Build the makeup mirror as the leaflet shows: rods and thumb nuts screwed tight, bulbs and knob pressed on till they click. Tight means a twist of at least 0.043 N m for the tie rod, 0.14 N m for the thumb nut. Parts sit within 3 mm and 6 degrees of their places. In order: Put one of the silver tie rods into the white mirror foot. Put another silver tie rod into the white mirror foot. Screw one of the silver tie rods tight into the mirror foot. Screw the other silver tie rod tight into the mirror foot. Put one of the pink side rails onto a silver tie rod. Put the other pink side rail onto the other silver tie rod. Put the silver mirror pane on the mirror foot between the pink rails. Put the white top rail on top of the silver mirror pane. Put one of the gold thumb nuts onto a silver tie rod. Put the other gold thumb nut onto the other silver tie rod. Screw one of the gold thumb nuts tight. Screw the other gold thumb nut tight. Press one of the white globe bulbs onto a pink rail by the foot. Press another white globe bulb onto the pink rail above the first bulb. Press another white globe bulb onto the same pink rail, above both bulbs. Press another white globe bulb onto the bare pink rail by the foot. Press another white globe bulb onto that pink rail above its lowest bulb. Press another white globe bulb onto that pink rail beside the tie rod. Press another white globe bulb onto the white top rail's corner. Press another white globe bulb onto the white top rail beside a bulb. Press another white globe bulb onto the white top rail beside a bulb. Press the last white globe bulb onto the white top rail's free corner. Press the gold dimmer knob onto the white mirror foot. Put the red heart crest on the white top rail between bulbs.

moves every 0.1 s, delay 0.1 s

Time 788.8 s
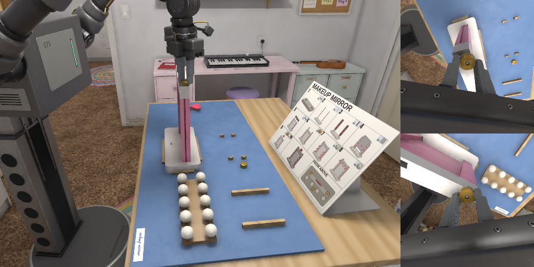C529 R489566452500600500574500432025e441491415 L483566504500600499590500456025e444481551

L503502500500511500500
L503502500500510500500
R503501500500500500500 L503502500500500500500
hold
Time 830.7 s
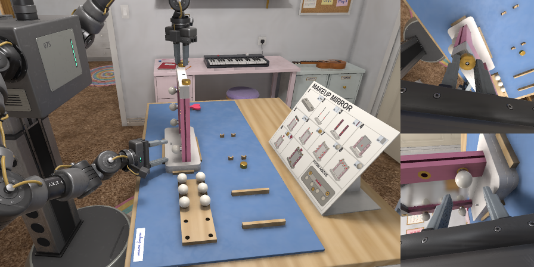C529 R471626448573519566497597475054e404593348 L483566504500600499582500443025e444481551

R515494470503497528500
R516493465503498532500
R514494463503499533500
R514497461501500534500
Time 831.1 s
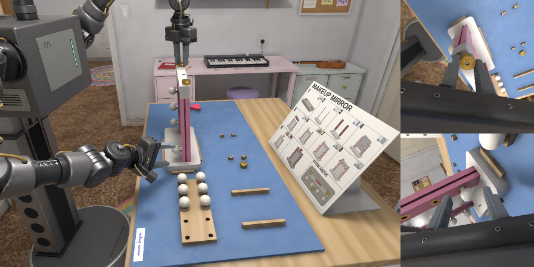C529 R476623436559542569461590479054e406574340 L483566504500600499582500443025e444481551

R514501461500501534500
R515504461499502534500e509466499
R515508462497504534500
R515511461495505534500
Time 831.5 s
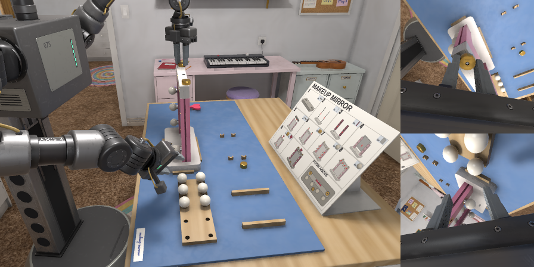C529 R481622420535564568425563481054e410560338 L483566504500600499582500443025e444481551

R514514461494506533500
R513516462494506532500
R512517465494506530500
R511514472494505524500
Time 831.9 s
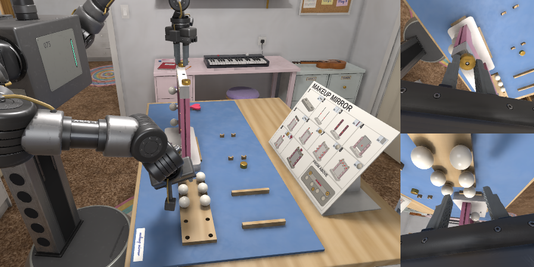C529 R486627405508579561403521485054e423553346 L483566504500600499582500443025e444481551

R509510480495503518500
R506506489
R504504496499500504500
hold
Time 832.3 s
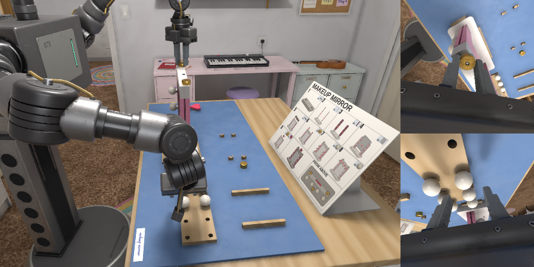C529 R488630398494582557401500489054e435551358 L483566504500600499582500443025e444481551

hold
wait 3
R504503499
hold
hold
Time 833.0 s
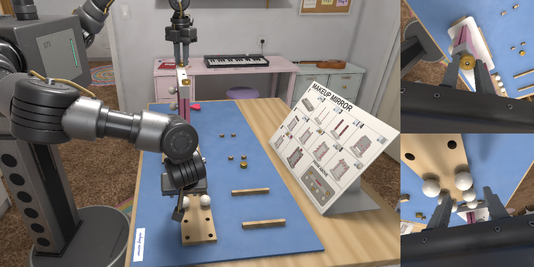C529 R488630398493582557401500489054e436551359 L483566504500600499582500443025e444481551

hold
R503510499500500500494
R504518499
R504522498
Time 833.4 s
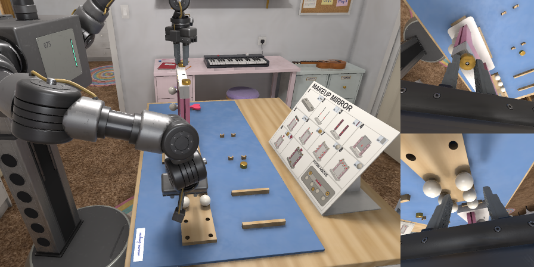C529 R488631398494582557401500489054e436551359 L483566504500600499582500443025e444481551

R504521498500500501460
R503514498500500501460
R503508500500500500466
hold
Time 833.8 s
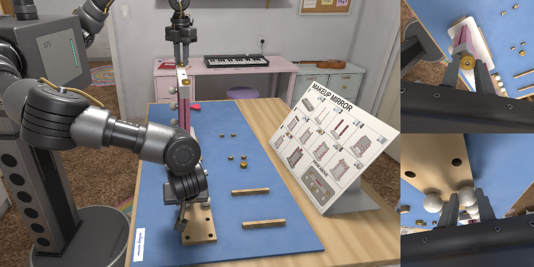C529 R489638397493582557401500488029e438555361 L483566504500600499582500443025e444481551

hold
hold
hold
R502494499
R502481501500500500500
